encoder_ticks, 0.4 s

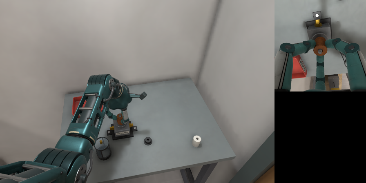R joints 39 27 69 -14 -58 -158, 471 -341 101, 0 0 -100, -54 84 0, 25, tips 0 -20 152, 18 10 152, -18 11 152. Torso joints 843. Base. Camera 21 -185 716, 63 -33 -71, -47 -88 -1
2487,2359,2829,1887,1385,249,25,0,-20,152,18,10,152,-18,11,152,843,0,0,2048

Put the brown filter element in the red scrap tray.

2471,2379,2966,1910,1235,200,9,0,0,142,-6,-3,137,7,-5,137,843,0,0,2048
